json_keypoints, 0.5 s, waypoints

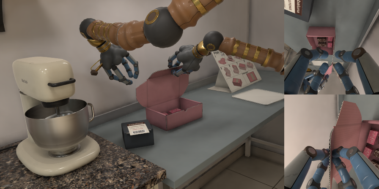R 746 13 1112, 86 -10 -50, -27 74 -61, 3, tips 0 -12 177, 11 1 175, 1 11 176, -11 -1 176. L 806 250 1112, -6 -57 -82, 76 50 -41, 32, tips 0 26 179, 25 0 179, 0 -26 179, -25 0 179. Base. Camera -86 955 1351, 73 -63 -27, -67 -74 -8
{"right": {"points": [642.7, 25.2, 1171.7, 749.1, 5.1, 1118.6, 742.8, 21.9, 1104.6], "thumb": [0.0, -11.9, 176.8], "index": [11.5, 0.8, 175.4], "middle": [1.3, 10.5, 176.0], "ring": [-11.2, -1.1, 175.8]}, "left": {"points": [813.2, 318.7, 1210.4, 825.7, 263.2, 1101.6, 786.2, 237.1, 1122.7], "thumb": [0.0, 25.8, 178.6], "index": [25.5, 0.1, 178.5], "middle": [-0.2, -25.6, 178.7], "ring": [-25.4, 0.0, 178.7]}, "base": [0.0, 0.0, 0.000]}

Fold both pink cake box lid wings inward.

{"right": {"points": [646.8, 24.5, 1181.0, 749.2, 5.8, 1120.5, 743.0, 20.7, 1108.7], "thumb": [0.0, -9.9, 175.3], "index": [8.5, 0.8, 173.4], "middle": [1.3, 7.6, 174.0], "ring": [-8.8, -0.1, 173.8]}, "left": {"points": [813.0, 318.7, 1210.6, 825.5, 263.3, 1101.8, 786.2, 237.3, 1122.8], "thumb": [0.0, 25.9, 178.6], "index": [25.8, 0.2, 178.7], "middle": [-0.2, -25.4, 179.0], "ring": [-25.7, 0.0, 178.9]}, "base": [-0.2, 0.0, 0.000]}
